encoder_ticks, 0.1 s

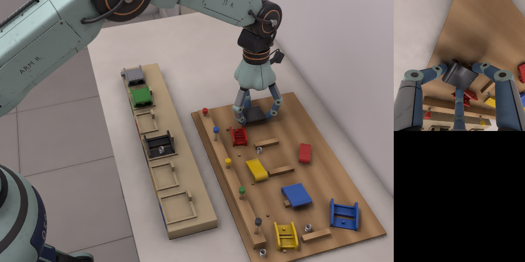R joints -17 49 69 -12 58 111, 585 155 28, 0 -14 -99, 5 -99 14, 57, tips 0 -35 147, 32 18 147, -32 19 146. Torso joints 280. Base. Camera 273 -580 794, 16 67 -73, 97 -23 0
1849,2604,2828,1916,2710,3310,57,0,-35,147,32,18,147,-32,19,146,280,0,0,2048

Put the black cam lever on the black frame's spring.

1849,2605,2827,1916,2710,3311,39,0,-30,146,24,13,145,-25,15,145,280,0,0,2048
